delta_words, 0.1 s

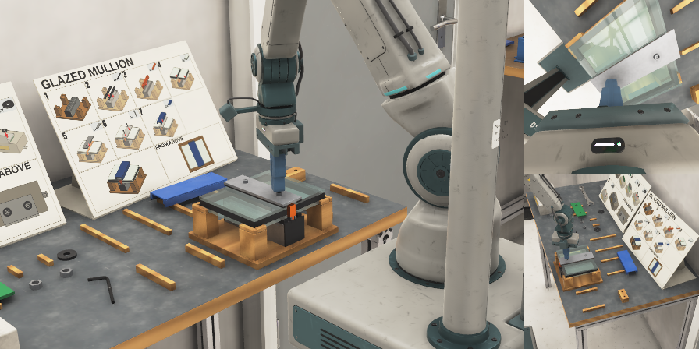R 10 591 1460, 0 100 0, -28 0 96, 0. Base. Camera 1558, -1 36 93, 100 3 0

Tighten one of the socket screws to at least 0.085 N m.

R right 0 ccw 9 B500500500
